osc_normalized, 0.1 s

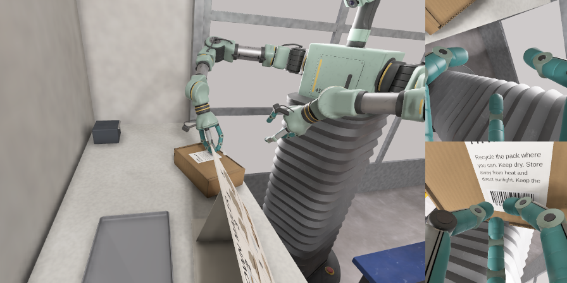R 466 -219 103, -13 42 -90, -69 -69 -22, 12, tips 0 -12 147, 16 8 149, -10 6 146. L 365 -29 236, -7 -74 -67, -6 -67 74, 67, tips 0 41 147, 36 -21 147, -36 -21 146. Base. Camera 1003 422 549, -57 -69 -44, -80 60 8

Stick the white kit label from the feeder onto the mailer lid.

[-0.002, 0.002, -0.023, 0.000, 0.000, 0.000, 0.89, 0.000, 0.000, 0.000, -0.007, -0.004, 0.001, 0.000, 0.000, 0.000, 0.004, 0.000, -0.002, 0.000, 0.000, 0.000, 0.06, 0.000, 0.000, 0.000, 0.000, 0.000, 0.000, 0.000, 0.000, 0.000, 0.000, 0.000, 0.000]
